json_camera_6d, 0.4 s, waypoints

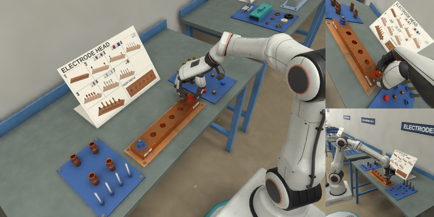R 124 -61 1081, 7 66 75, -97 -13 21, 29, tips 21 41 176, 33 92 178, 9 92 178, -14 57 94, -30 55 85. Base. Camera 826, -7 -68 -73
{"arm": {"position": [0.124, -0.061, 1.081], "rotation": [-0.234, 0.739, -0.631, -0.969, -0.130, 0.208], "gripper": 0.029, "thumb": [0.021, 0.041, 0.176], "index": [0.033, 0.092, 0.178], "middle": [0.009, 0.092, 0.178], "ring": [-0.014, 0.057, 0.094], "little": [-0.030, 0.055, 0.085]}, "base": [0.000, 0.000, 0.000]}

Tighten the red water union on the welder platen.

{"arm": {"position": [0.125, -0.062, 1.084], "rotation": [0.512, 0.612, -0.602, -0.856, 0.418, -0.303], "gripper": 0.029, "thumb": [0.021, 0.041, 0.176], "index": [0.033, 0.092, 0.178], "middle": [0.009, 0.092, 0.178], "ring": [-0.014, 0.057, 0.093], "little": [-0.030, 0.055, 0.085]}, "base": [0.000, 0.000, 0.000]}
